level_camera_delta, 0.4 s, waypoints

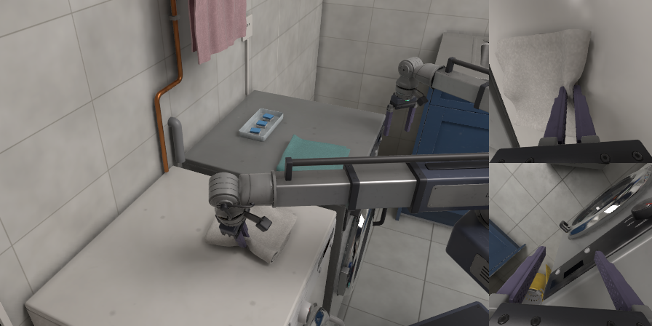R 546 768 1335, 0 100 0, -94 0 -34, 80. L -9 751 764, 16 92 35, -39 39 -84, 10. Camera 1633, -1 56 83, 100 1 0

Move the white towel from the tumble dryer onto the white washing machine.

R501500501500500500500 L500501500500500500534
